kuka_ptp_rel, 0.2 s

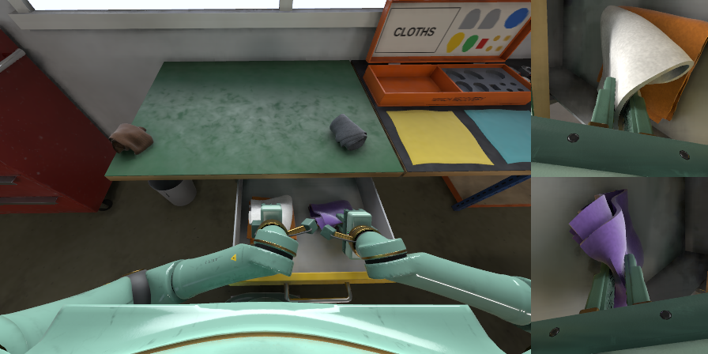R joints 18 56 -62 136 17 -88 13, 367 -220 736, 63 1 -78, 78 0 63, 13. L joints 26 7 -72 117 24 -127 22, 370 -13 761, 62 0 -78, -78 -1 -62, 11. Torso joints 258. Base. Head 0 57. Camera 170 0 1279, 54 0 -84, 0 -100 0

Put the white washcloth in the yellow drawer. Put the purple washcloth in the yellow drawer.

R: PTP_REL {A1 1.21, A2 -0.58, A3 0.50, A4 -1.17, A5 5.97, A6 -1.02, A7 -1.55}
R: GRIP(8.1)
L: PTP_REL {A1 -0.45, A2 -0.19, A3 1.08, A4 -0.92, A5 3.12, A6 -0.19, A7 0.00}
L: GRIP(6.2)
